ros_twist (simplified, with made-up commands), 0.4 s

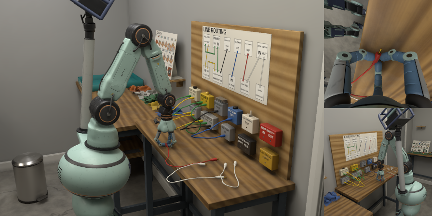R 289 24 1, 0 0 -100, 98 -18 0, 12, tips 0 -16 132, 12 6 132, -11 7 132. Base. Camera -290 -1508 714, 33 90 -29, 94 -35 -2

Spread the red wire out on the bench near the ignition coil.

twist: {linear: {x: 0.000, y: 0.000, z: 0.000}, angular: {x: 0.00, y: 0.00, z: 0.00}}
gripper: {position: 0.021}
thumb: {thumb_x: 0.000, thumb_y: -0.030, thumb_z: 0.008}
index: {index_x: 0.014, index_y: 0.014, index_z: 0.003}
middle: {middle_x: -0.018, middle_y: 0.017, middle_z: 0.005}
cmd_vel: {linear: {x: 0.000, y: 0.000}, angular: {z: 0.000}}
